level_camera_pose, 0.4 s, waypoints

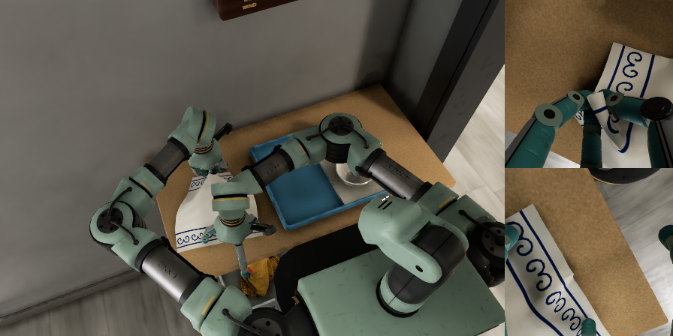R -96 987 405, -4 100 -5, -66 -7 -75, 142, tips 0 -80 147, 69 40 147, -69 40 147. L -174 946 615, -6 99 15, 97 9 -22, 2, tips 0 16 146, 5 2 148, -4 2 148. Base. Camera 1006, -4 84 54, 100 5 0
R476747351496600495434493425142t500500500i500500500m500500500 L456736404494599515597509478002t500500500i500500500m500500500 B500500500

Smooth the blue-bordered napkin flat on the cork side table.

R475747352496600495428493431142t500501501i502501500m499501500 L456736404494599515597509478015t500487494i476509484m522509485
